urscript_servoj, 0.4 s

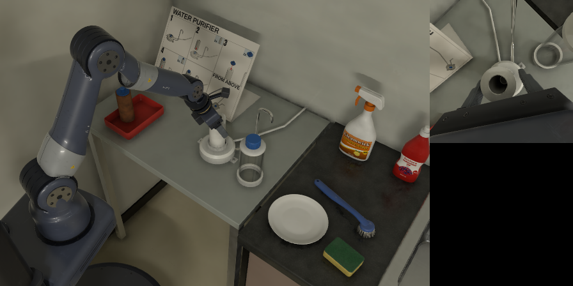R joints 27 39 89 -11 26 -159, 543 -265 121, 36 -28 -89, -62 -78 -1, 75. Torso joints 533. Camera -407 -650 1109, 64 27 -72, 39 -92 1
servoj([0.4673, 0.6766, 1.5563, -0.2001, 0.4539, -2.7735])
rq_move(80)
set_torso([0.533])

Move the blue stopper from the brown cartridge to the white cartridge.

servoj([0.4448, 0.5719, 1.5776, -0.1766, 0.5374, -2.7975])
rq_move(69)
